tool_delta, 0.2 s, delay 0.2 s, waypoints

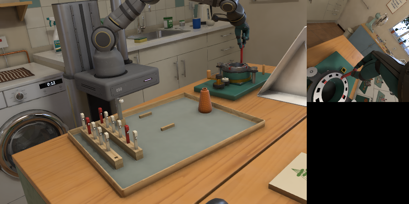R 355 235 1182, 1 100 2, 75 -2 66, 1, tips 12 30 105, 13 50 105, 5 38 53. Base. Camera 1264, -3 36 93, 100 9 0

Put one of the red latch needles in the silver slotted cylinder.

R499500514500500500499t501507498i501493498m500500500 B500499500
